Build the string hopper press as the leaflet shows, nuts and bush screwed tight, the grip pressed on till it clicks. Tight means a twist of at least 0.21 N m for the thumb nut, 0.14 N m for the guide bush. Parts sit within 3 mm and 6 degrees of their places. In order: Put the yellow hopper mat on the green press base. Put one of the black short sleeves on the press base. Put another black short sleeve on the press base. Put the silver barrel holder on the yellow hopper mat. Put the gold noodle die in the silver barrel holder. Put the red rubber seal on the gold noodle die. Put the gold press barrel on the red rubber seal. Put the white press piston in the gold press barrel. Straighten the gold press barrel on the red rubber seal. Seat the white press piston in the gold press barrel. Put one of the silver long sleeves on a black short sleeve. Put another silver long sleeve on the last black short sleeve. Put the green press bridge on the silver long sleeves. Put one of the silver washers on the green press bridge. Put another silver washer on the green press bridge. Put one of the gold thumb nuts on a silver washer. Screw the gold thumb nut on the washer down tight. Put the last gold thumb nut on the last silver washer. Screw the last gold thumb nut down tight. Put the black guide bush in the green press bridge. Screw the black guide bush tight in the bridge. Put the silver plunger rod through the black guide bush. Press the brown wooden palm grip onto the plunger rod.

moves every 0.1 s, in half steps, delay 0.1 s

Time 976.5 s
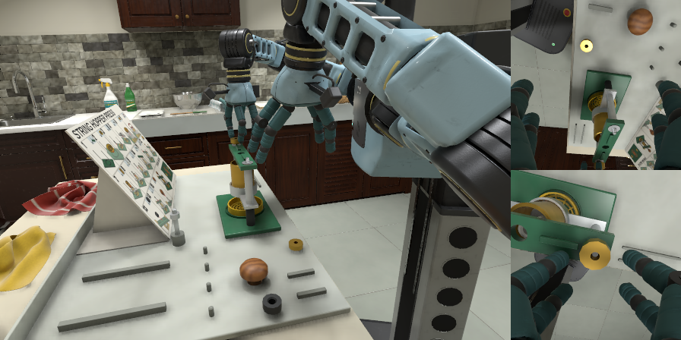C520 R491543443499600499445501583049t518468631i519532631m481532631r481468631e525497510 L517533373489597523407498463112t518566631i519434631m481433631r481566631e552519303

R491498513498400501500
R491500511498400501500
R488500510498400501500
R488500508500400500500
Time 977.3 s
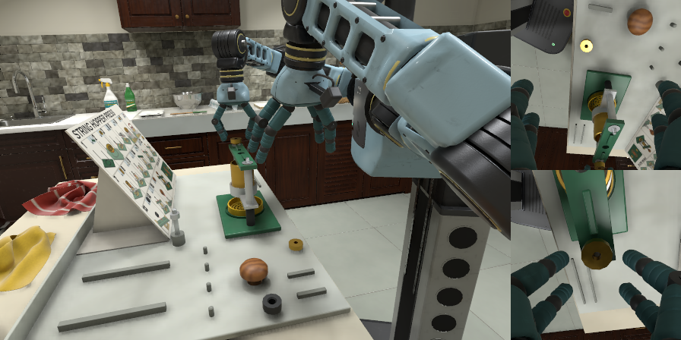C520 R486543446502600498401502489049t518468631i519532631m481532631r481468631e523501510 L517533373489597523407498463112t518566631i519434631m481433631r481566631e552519303

R489504497498416501500e495506489
R493504496500430500500
R495504497501448502500
R498502499501466502500
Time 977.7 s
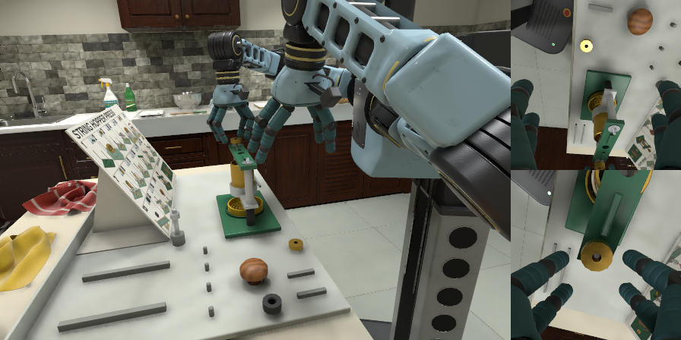C520 R483544445503600498417502444049t518468631i519532631m481532631r481468631e522503509 L517533373489597523407498463112t518566631i519434631m481433631r481566631e552519303

hold
hold
R502500501500498500500
hold
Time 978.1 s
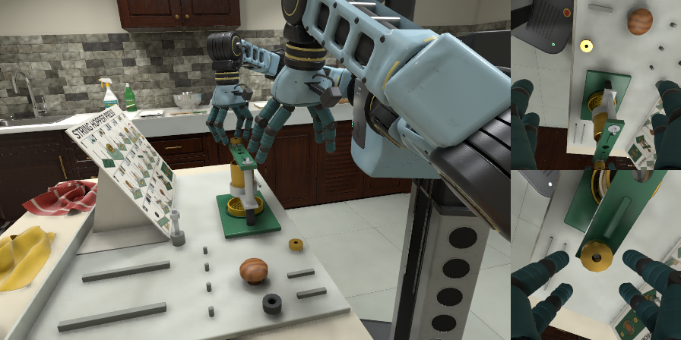C520 R483544444503600499424501435049t518468631i519532631m481532631r481468631e522503508 L517533373489597523407498463112t518566631i519434631m481433631r481566631e551519303

hold
Rt500505500i500495500m500495500r500505500
hold
R502500501i500495500
Rt501500500i500499500m500499500r500501500
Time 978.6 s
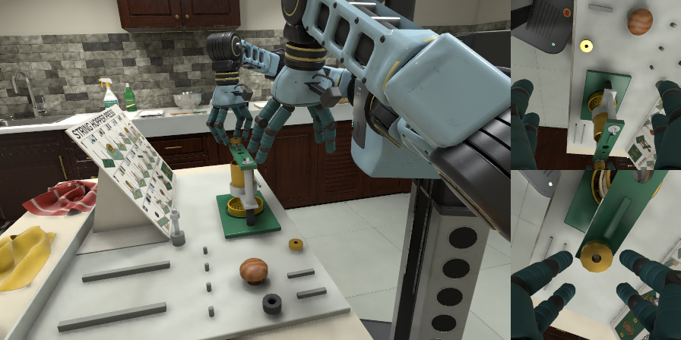C520 R483544444503600499424501435041t518472631i519529631m481528631r481472631e522504508 L517533373489597523407498463112t518566631i519434631m481433631r481566631e551519303

Rt500504500i500493499m500494499r500506499
R502500501t500503500i500497500m500498500r500503500
Rt500504500i500494499m500494499r500506499
Rt500499500i500500501m500501500r500499500
Rt500504500i500496500m500496500r500504500
Ri500496501r500503501
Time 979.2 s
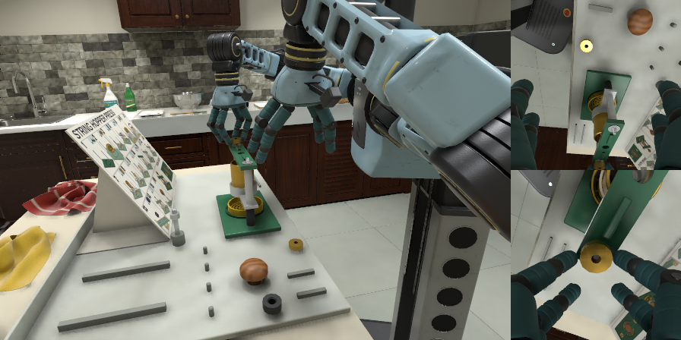C520 R483545444503600499424501435032t518476631i519523631m481523630r481477630e522504508 L517533373489597523407498463112t518566631i519434631m481433631r481566631e551519303

Ri500495500
Rt500504501i500500499m500496501r500504501
Rt500499500i500500499r500505500
Rm500496500r500505500
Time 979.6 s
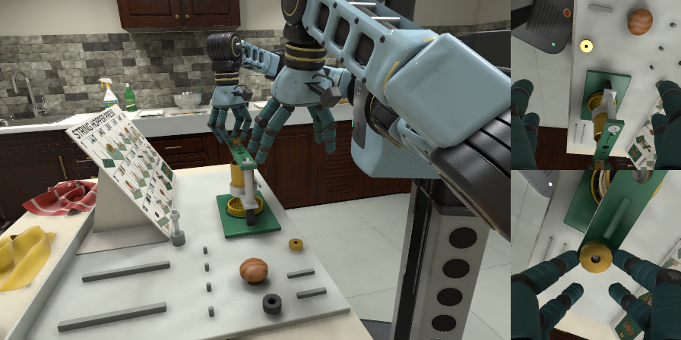C520 R482545444503600499424501435027t518479631i519522632m481520631r481480631e522504508 L517533373489597523407498463112t518566631i519434631m481433631r481566631e551519303

Rm500495500r500505500
Rm500495500r500505500
Rm500495500r500505500
Rm500495500r500505500
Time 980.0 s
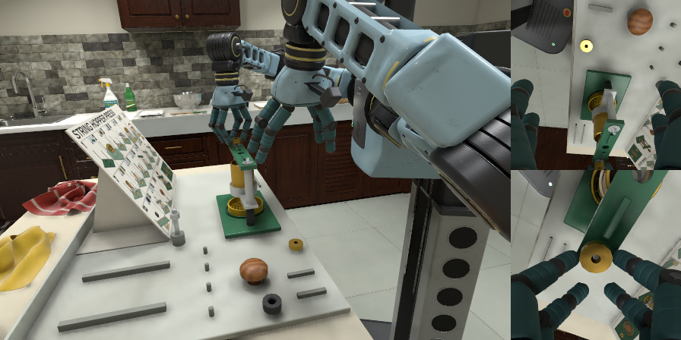C520 R482545444503600499424501435029t518477631i519523631m481515631r481486631e522504508 L517533373489597523407498463112t518566631i519434631m481433631r481566631e551519303

Rm500495500r500505500
Ri500500501m500495500r500505500
Ri500500501m500495500r500505500
R502498501500502500500i500499500m500495500r500505500
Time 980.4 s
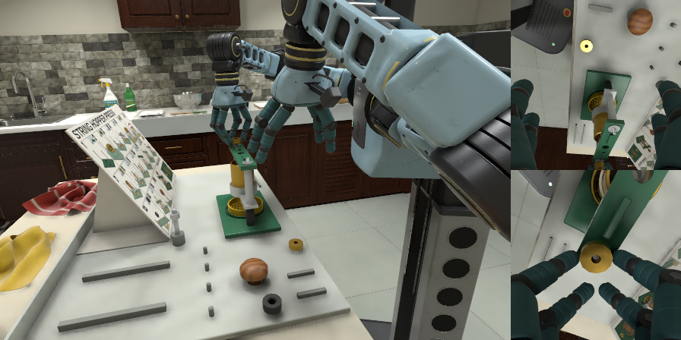C520 R483545444503600499424501435029t518477631i519523631m481510631r481491631e522504508 L517533373489597523407498463112t518566631i519434631m481433631r481566631e551519303

R505498503500514500500t500502499i500495498m500496498r500504498
R505498505500530500500t500507498i500488496m500491495r500509495
R508500506500542500500t500511497i500483494m500485492r500515492
R510498506500548500500t500511497i500483494m500485492r500515492
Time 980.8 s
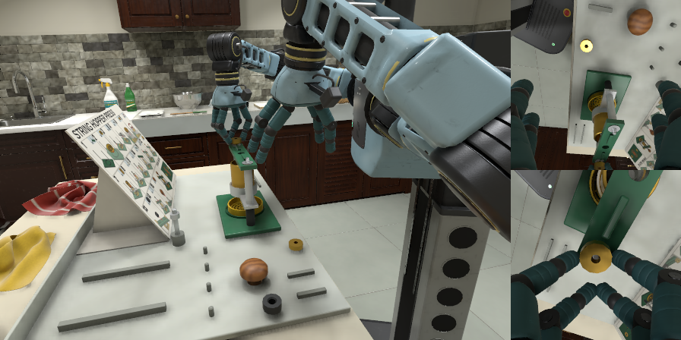C520 R483545444503600499420501441026t518479630i519521631m481507631r481494631e522503508 L517533373489597523407498463112t518566631i519434631m481433631r481566631e551519303

R512498505500550500500
R512498505500550500500t500508498i500487496m500488494r500512494
R512498505500550500500t500504499i500492498m500493497r500507497
R511498503500550500500
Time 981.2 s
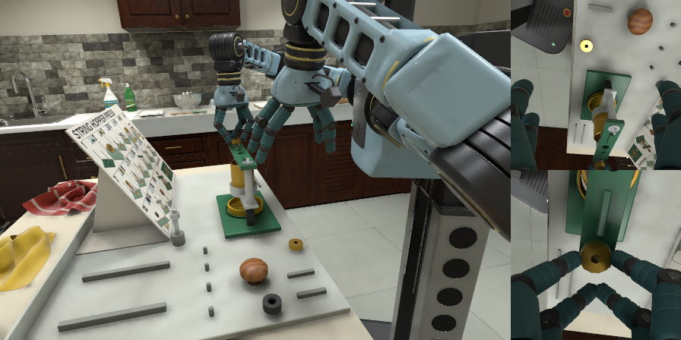C520 R484545445502600498406501466023t518480630i519520630m481506630r481495630e522503509 L517533373489597523407498463112t518566631i519434631m481433631r481566631e551519303

R511498503500550500500t500505499i500490497m500491496r500509496
R511498503500548500500i500489496m500490495r500510495
R511498503500548500500t500506498i500488496m500489495r500511495
R511498501500548500500
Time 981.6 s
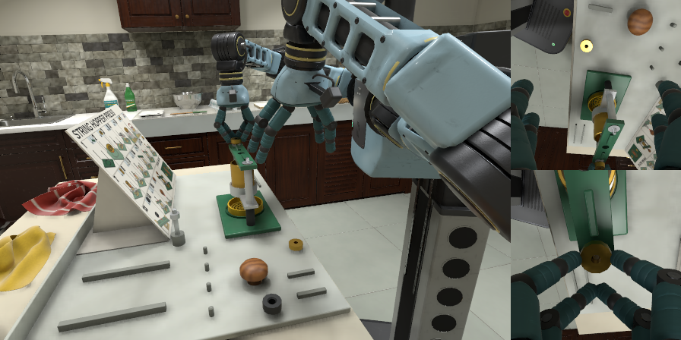C520 R486545445502600498400501494024t518480630i519520631m481506630r481495631e523502510 L517533373489597523407498463112t518566631i519434631m481433631r481566631e552519303

R511498501500550500500t500507498i500486496m500488494r500512494
R511498501500550500500i500486495m500487493r500513493
R510498499500550500500t501508497i500485495
R510500499500548500500t501509497m500486493r500514493
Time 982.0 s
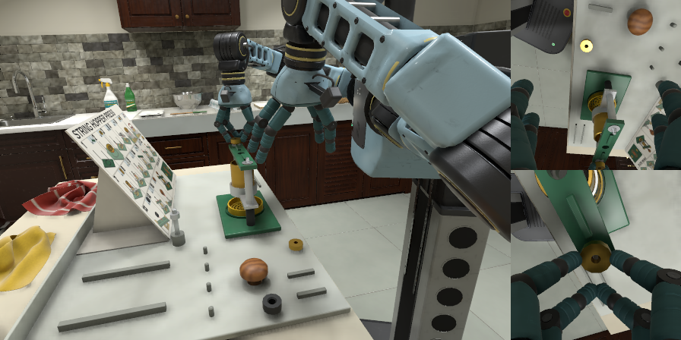C520 R487545445501600498403502523023t518480630i519520631m481506630r481495630e524501511 L517533373489597523407498463112t518566631i519434631m481433631r481566631e551519303

R512500499500548500500t500507498i500487496m500488495r500512494e504486499
R510500497500548500500t500503499i500493498m500493497r500507497
R510498497500550500500m500494497r500506497
R510498497500550500500
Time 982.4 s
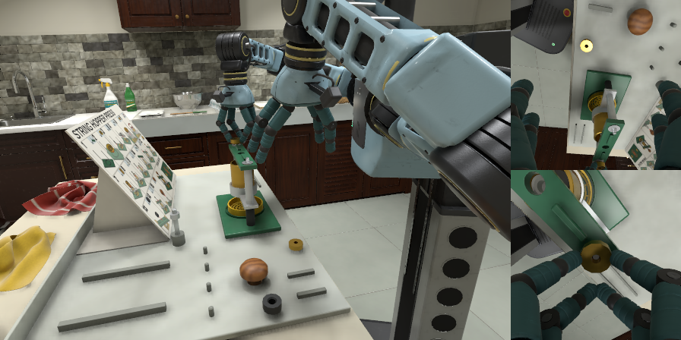C520 R489545445500600498415501553024t518480630i519520631m481506631r481495631e524499511 L517533373489597523407498463112t518566631i519434631m481433631r481566631e552519303

R510498497500550500500t500504499i500491497m500492496r500508496
R507498496500548500500t500505499i500490497m500491496r500509496
R507498496500548500500t500503499i500493498m500493497r500506497
R507498496500548500500
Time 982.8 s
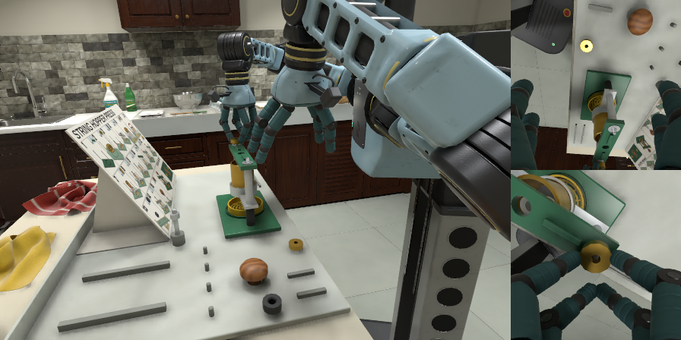C520 R490545444500600498431501573024t518480630i519520631m481506630r481495630e525498511 L517533373489597523407498463112t518566631i519434631m481433631r481566631e552519303

R509498493500550500500t500504499
R507498494500550500500
R506498492500550500500
R504498493501548502500t500505499i500492498m500492497r500508497
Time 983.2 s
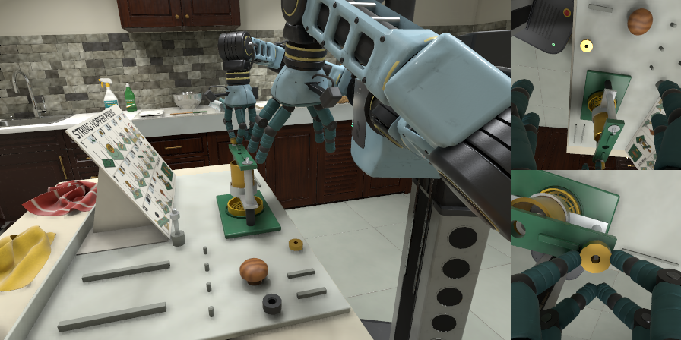C520 R491545443499600498455501589024t518480630i519520631m481506630r481494630e525497510 L517533373489597523407498463112t518566631i519434631m481433631r481566631e552519303

R504498493501548502500t500504499i500493498m500494497r500507497
R505498495500548500500i500492498m500493497
R505498495500550500500i500493498
R505498495500550500500i500491497m500492496r500508496
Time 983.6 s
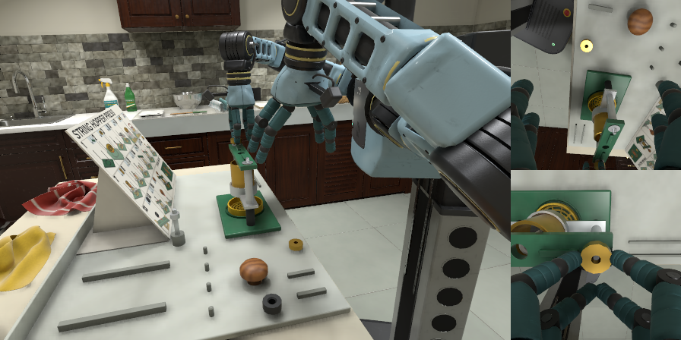C520 R491544441499600499482501598024t518480630i519520631m481506630r481494631e525495509 L517533373489597523407498463112t518566631i519434631m481433631r481566631e552519303

R504498493500550500500i500493498m500494497r500507497
R504498493500548500500e501484489
R502498493500548500500
R502498493500548500500
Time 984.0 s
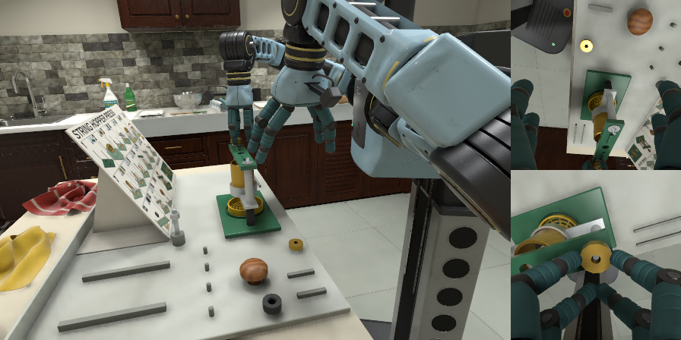C520 R492544440499600499512501599024t518480630i519520631m481507630r481495630e525494508 L516533373489597523407498463112t518566631i519434631m481433631r481566631e552519303

R500498494500550500500
R498498494500550500500
R498498494502550499500i499491498m500492497r500508497
R499500496502548499500i499493498m500493497r500506497
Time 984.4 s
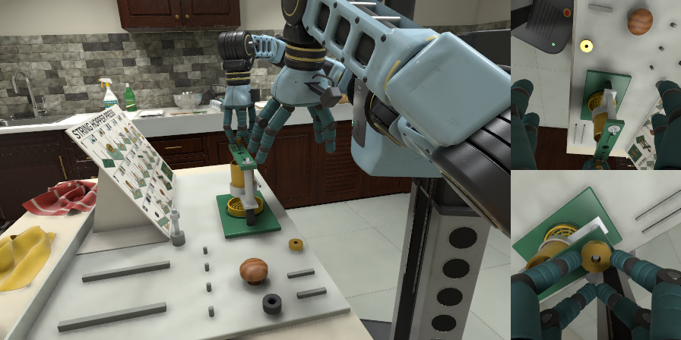C520 R491544438499600500540500592024t518480630i519520631m481507630r481495630e525492506 L517533373489597523407498463112t518566631i519434631m481433631r481566631e552519303

R499500496501548502500i499493498
R499500496501546502500i499493498
R499498498501534502500i499493498
R500498500500520500500
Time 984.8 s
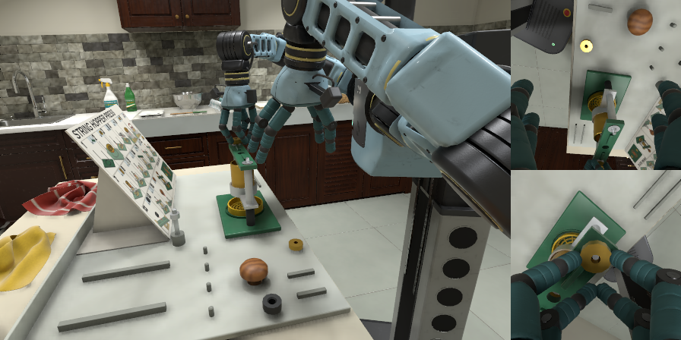C520 R491545437499600501564500577024t518480630i519520631m481507630r481494630e526490505 L517533373489597523407498463112t518566631i519434631m481433631r481566631e552519303

hold
hold
hold
R500498500500516500500
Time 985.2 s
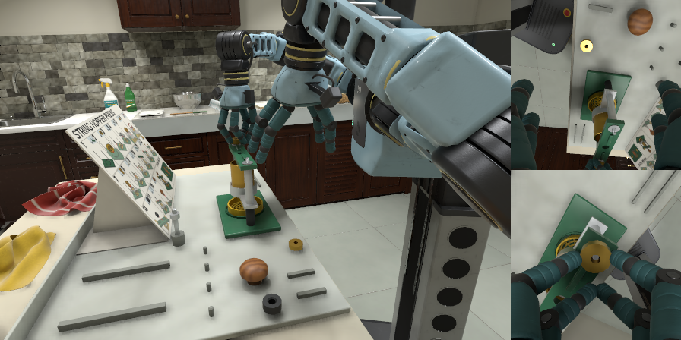C520 R490544436499600501570500571024t518480630i519520631m481507630r481494630e526490504 L517533373489597523407498463112t518566631i519434631m481433631r481566631e552519303

R498498499500532500500
R497498497500544500500
R497500497500548500500
R495498497500550500500
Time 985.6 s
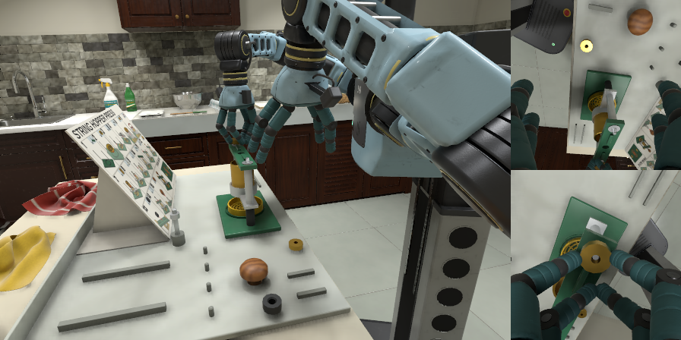C520 R489544436500600501582499558024t518480630i519520631m481507630r481494630e526489504 L517533373489597523407498463112t518566631i519434631m481433631r481566631e552519303

R495498497501550502500
R495498497501550502500
R496498499500548500500t501504499i499491497m500492497r500508497
R496498499500548500500i499493498m500493498r500507498e505488488
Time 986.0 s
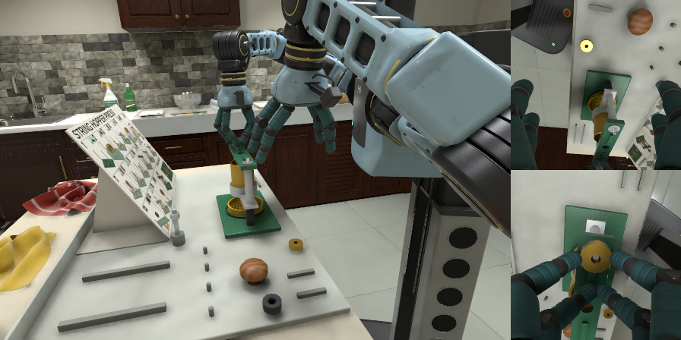C520 R488544435500600502596500528024t518480630i519520631m481507630r481494630e526488502 L517533373489597523407498463112t518566631i519434631m481433631r481566631e552519303

R494498500500548500500i499493498
R494500500502550499500t500503499i499493498r500507497
R494498502500550500500i499493498
R492500502500550500500
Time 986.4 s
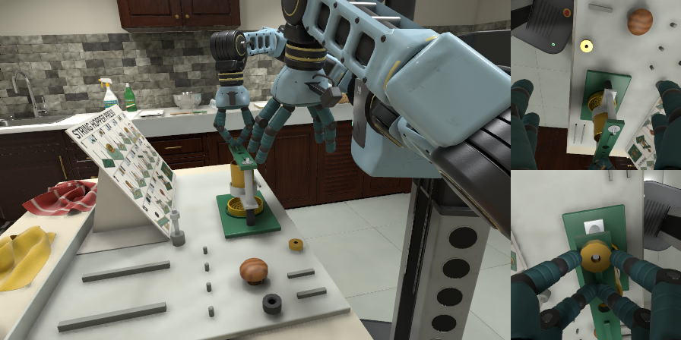C520 R487545434501600502600499503024t519480630i519520631m481507631r481494631e527486500 L517533373489597523407498463112t518566631i519434631m481433631r481566631e552519303

R492500502501548502500
R492500502501548502500
R493500504501548502500t500504499i499491497m500492496r500508496
R493500504500550500500t500505499i499489496m500490495r500510495
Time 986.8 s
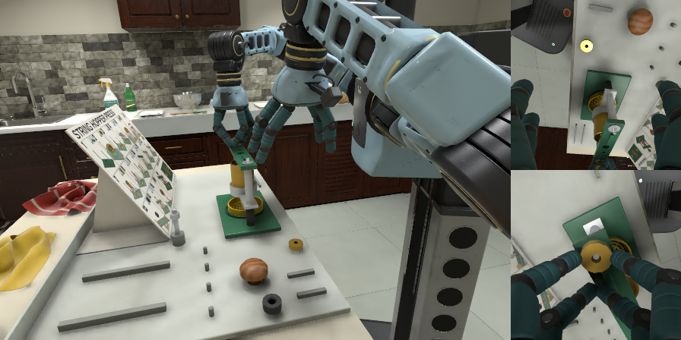C520 R485545435501600502597500475024t519480630i519520631m481507631r481495631e527485499 L517533373489597523407498463112t518566631i519434631m481433631r481566631e552519303

R493498506500550500500t500506499i499487496m500488494r500511494
R495498505500550500500t500507498i499486495m500487493r500513493
R496498507500548500500t500508497i499484494m500486492r500514492
R496498507500548500500i499483494m500485492r500515492
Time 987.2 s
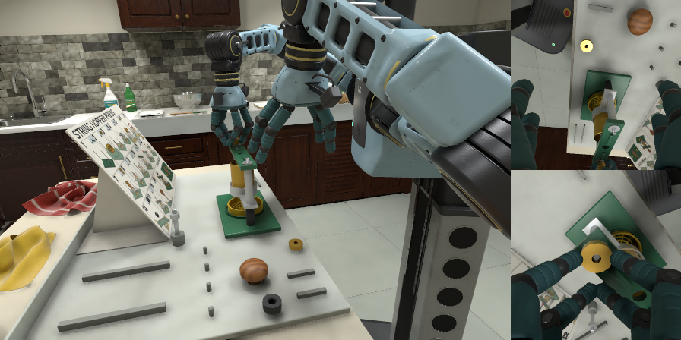C520 R483545435502600502583500445023t519481630i519520631m481506630r481495631e528484498 L517533373489597523407498463112t518566631i519434631m481433631r481566631e552519303

R496498507500548500500i499483494
R496498507502550499500i499483494
R496498507502550499500i499483494
R498498509500550500500
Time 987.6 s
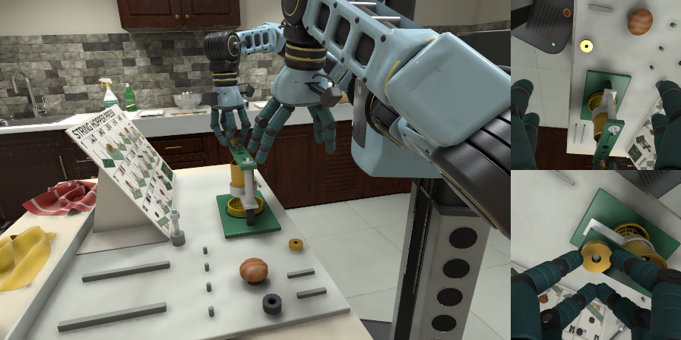C520 R482545436502600502567500425023t519481630i519520631m481506630r481495630e528483498 L517533373489597523407498463112t518566631i519434631m481433631r481566631e552519303

R498498509500548500500
R498498509500548500500e509486493
R500498508500548500500
R501498510500550500500t500507498i499486495m500488494r500512494
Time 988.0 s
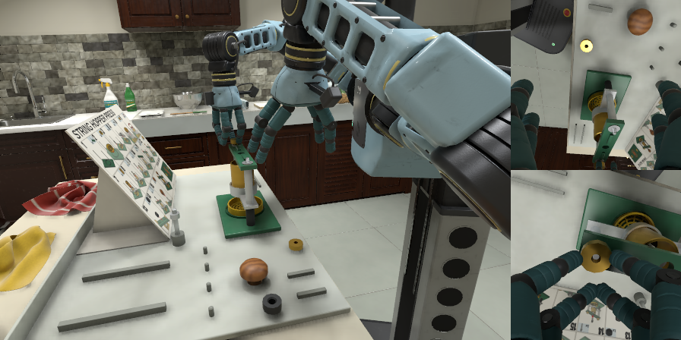C520 R481545438503600501543500410023t519481630i519520631m481506630r481495630e529481498 L517533373489597523407498463112t518566631i519434631m481433631r481566631e552519303

R501498510500550500500t500508498i499485495m500486493r500514493
R501498510502550499500t500505499i499490497m500491496r500509496
R501498510502548499500t500502500i499493498m500494497r500506497
R501498510502548499500i499493498
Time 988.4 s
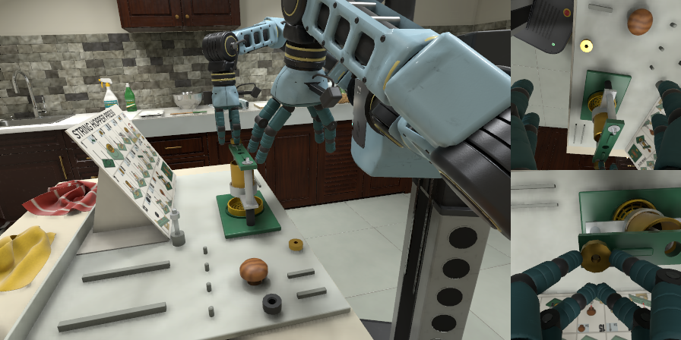C520 R481545439503600500514500401023t519480630i519520631m481506631r481495631e531479497 L517533373489597523407498463112t518566631i519434631m481433631r481566631e552519303

R503500510500548500500t500504499i499491497m500492496r500508496
R503500510501550502500t500504499i499493498m500493497r500507497
R505500511501550502500
R505500511500548500500
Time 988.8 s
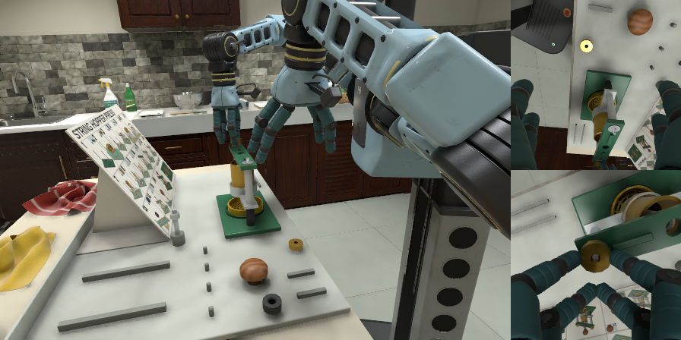C520 R481545441503600500482500402024t518480631i519520631m481506631r481494631e533477497 L517533373489597523407498463112t518566631i519434631m481433631r481566631e552519303

R505500511500548500500
R507500509500548500500i499492498
R507498509500550500500t500505499i499490497m500491496r500509496
R509500510502550499500t500503499i499493498m500493497r500507497e517480485
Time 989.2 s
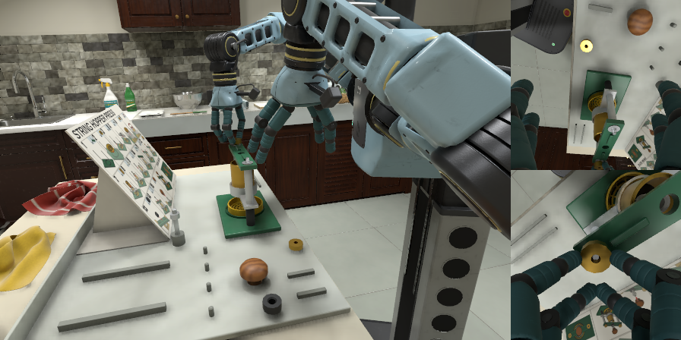C520 R481545442503600499458500409024t518480631i519520631m481506631r481494631e534475497 L517533373489597523407498463112t518566631i519434631m481433631r481566631e552519303

R508500508502546499500i499492498e528464465
R506500507500532500500t500505499i499490497m500491496r500509496
R505498505500518500500t500506498i499488496m500489495r500511495e518480476
Rt500505499i499490497m500491496r500509496
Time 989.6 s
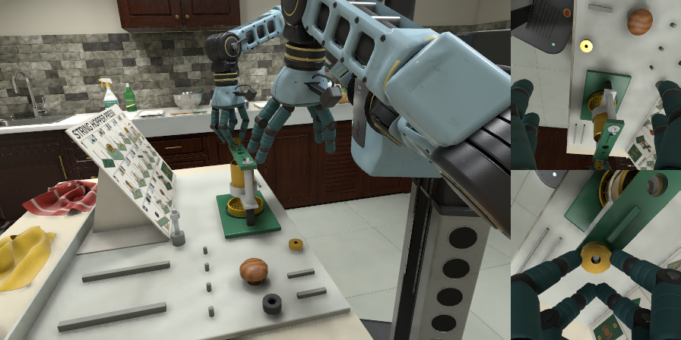C520 R482545443503600499437501422023t518480631i519520631m481506630r481495631e538470492 L517533373489597523407498463112t518566631i519434631m481433631r481566631e552519303

Rt500506498i499489496m500490495r500510495
Ri499487495m500488494r500512494
Ri499488496m500490495r500510495
Rt500503500i500494499m500495498r500505498
Rt500499500i500500501m500501500r500499500
Rt500498500i500502500m500502500r500498500
Rt500496500i500504500m500504500r500496500
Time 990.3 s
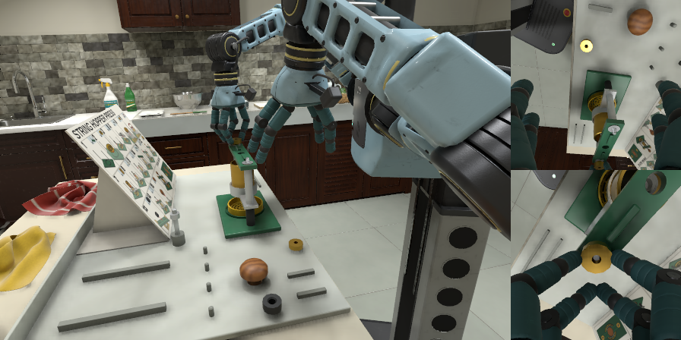C520 R482545443503600499436501423025t518480631i519521632m481508631r481494631e539470492 L517533373489597523407498463112t518566631i519434631m481433631r481566631e552519303

Rt500489500i500510499m500516500r500484500
Rt500487500i500515499m500523500r500476500
Rt500493500i500509499
Ri500503500r500487500
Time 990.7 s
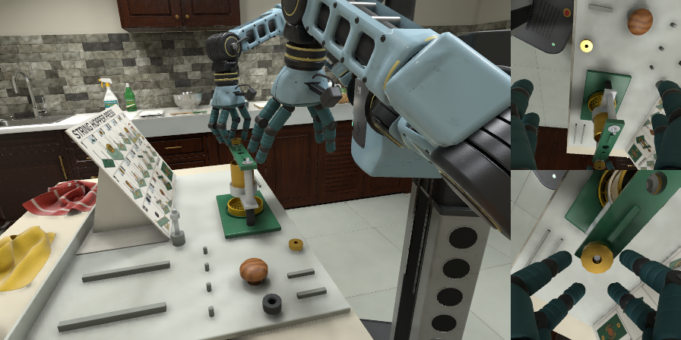C520 R482545443503600499436501423047t518469631i519532631m481524631r481477631e539470492 L517533373489597523407498463112t518566631i519434631m481433631r481566631e552519303

hold
Ri500498500
R501498502500490500500i500499500
R499496498500474500500r500499500
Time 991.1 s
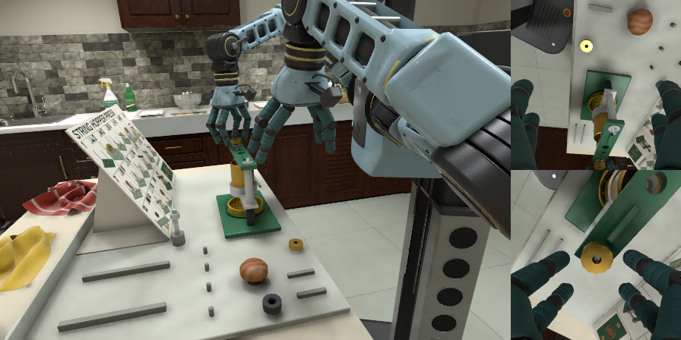C520 R482545443503600499437501422048t518468631i519533631m481531631r481469631e538470492 L517533373489597523407498463112t518566631i519434631m481433631r481566631e552519303

R496494495498452501500t500499500
R495492491498428501500
R497494488498412501500
R499496488498402501500
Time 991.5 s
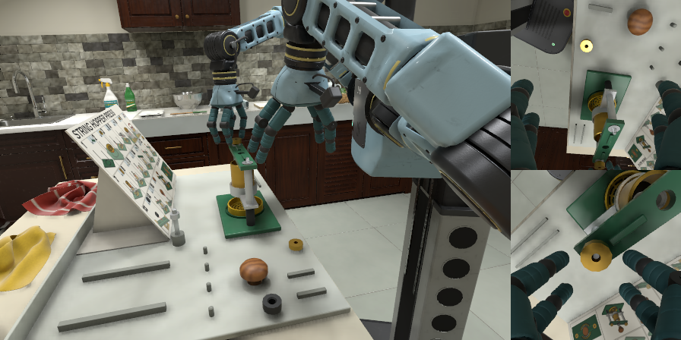C520 R481544442503600499462501407049t518468631i519533631m481532631r481468631e537472493 L517533373489597523407498463112t518566631i519434631m481433631r481566631e552519303

R500498485498400501500
R502498485498400501500
R506498484501400502500
R508498485499398502500
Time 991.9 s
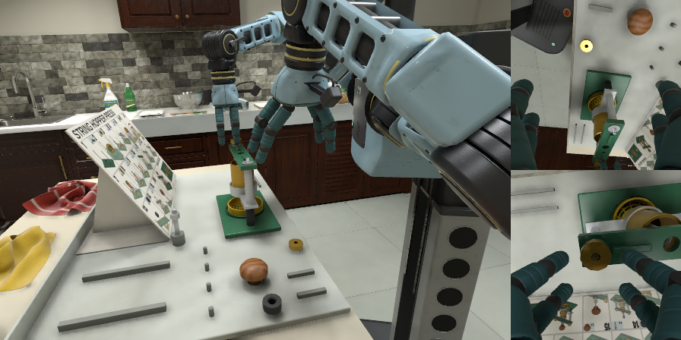C520 R481543439503600501520500402049t518468631i519533631m481532631r481468631e533476494 L517533373489597523407498463112t518566631i519434631m481433631r481566631e552519303

R511498487498398501500
R514498490498398501500
R514498492500400500500
R517500493500400500500
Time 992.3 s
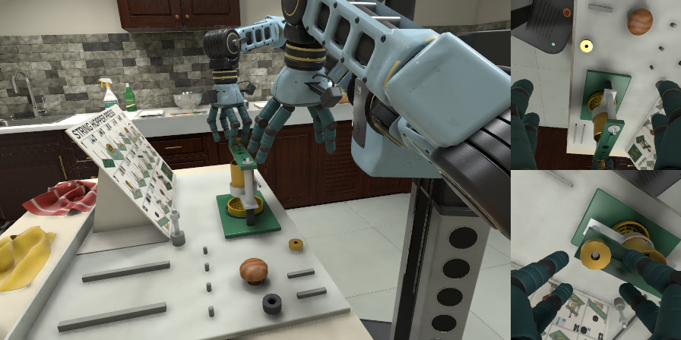C520 R483543436502600502572500430049t518468631i519533631m481532631r481468631e531479496 L517533373489597523407498463112t518566631i519434631m481433631r481566631e552519303

R517500493500400500500e492512508
R517500495498398501500
R518498499498398501500
R519498501498398501500
